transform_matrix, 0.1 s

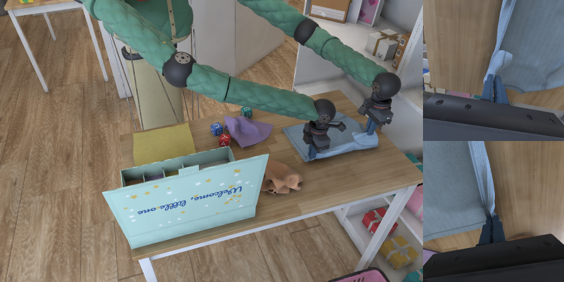R 823 352 36, 0 0 -100, 99 -16 0, 4. L 861 580 93, 1 0 -100, -99 16 -1, 4. Base. Camera 1492 -335 962, -67 28 -68, 42 91 -4
right matrix: 0.159 0.987 0.001 0.823 0.987 -0.159 -0.004 0.352 -0.004 0.002 -1.000 0.036; gripper: 0.004
left matrix: -0.158 -0.987 0.006 0.861 -0.987 0.158 0.005 0.580 -0.006 -0.005 -1.000 0.093; gripper: 0.004
base: 0.000 0.000 0.000

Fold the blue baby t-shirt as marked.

right matrix: 0.158 0.987 0.002 0.823 0.987 -0.158 -0.004 0.353 -0.004 0.002 -1.000 0.035; gripper: 0.000
left matrix: -0.159 -0.987 0.003 0.835 -0.987 0.159 0.001 0.583 -0.002 -0.002 -1.000 0.087; gripper: 0.007
